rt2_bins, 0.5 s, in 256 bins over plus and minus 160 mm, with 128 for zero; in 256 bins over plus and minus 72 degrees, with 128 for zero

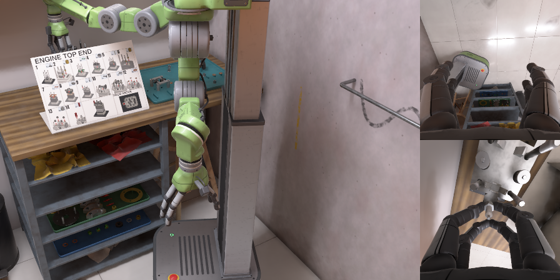R 599 -517 988, 0 0 -100, -76 65 0, 9, tips 19 -14 146, 18 11 146, -18 3 145, -18 -6 145. L 96 468 924, 0 0 -100, 93 37 0, 126, tips 18 74 147, 18 -74 147, -18 -74 147, -18 74 147. Base. Camera 159 1439 1782, -10 -84 -54, -99 10 2

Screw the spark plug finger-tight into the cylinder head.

0 130 126 128 129 128 108 255 128 128 128 128 128 128 128 128 128 128 128 128 128 128 128 128 128 128 0 128 128 128 128 128 128 128 128 128 128 128 128 128 128 128
